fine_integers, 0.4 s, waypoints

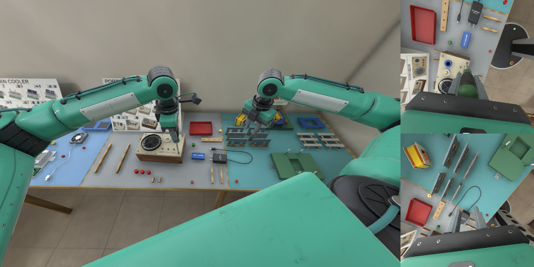R 424 -373 188, 0 0 -100, -94 -34 0, 30. L 480 -53 224, 1 -1 -100, -95 31 -2, 29. Base. Head -20 49. Camera 127 -29 612, 62 -23 -75, -34 -94 0
42400,-37333,18814,-25703,18053,90,2996,47978,-5329,22403,-18388,25435,-291,2875,0,0,0,-3506,8493

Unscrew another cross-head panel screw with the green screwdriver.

42415,-37335,18799,-25709,18057,93,2996,48161,-5301,22028,-27899,14314,-317,0,-4,-25,-1,-3522,8493
